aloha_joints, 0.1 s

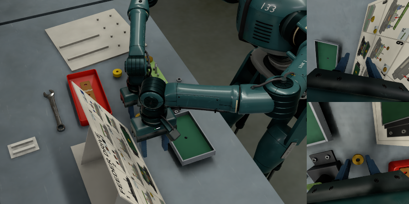R joints 87 15 -106 77 -88 73 -23, 502 -43 14, -1 1 -100, 100 -8 -1, 46. L joints 98 32 -98 67 -82 89 -60, 578 222 158, 0 -1 -100, 100 -8 0, 50. Torso joints 405. Base. Camera 933 973 1128, -31 -65 -69, -90 44 -2
[1.718, 0.562, -1.716, 1.176, -1.425, 1.556, -1.043, 0.45, 1.521, 0.261, -1.849, 1.346, -1.537, 1.274, -0.401, 0.42, 0.405, 0.000, 0.000, 0.000]

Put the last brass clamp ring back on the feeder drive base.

[1.718, 0.562, -1.716, 1.176, -1.425, 1.556, -1.043, 0.45, 1.521, 0.261, -1.849, 1.346, -1.537, 1.274, -0.401, 0.05, 0.405, 0.000, 0.000, 0.000]
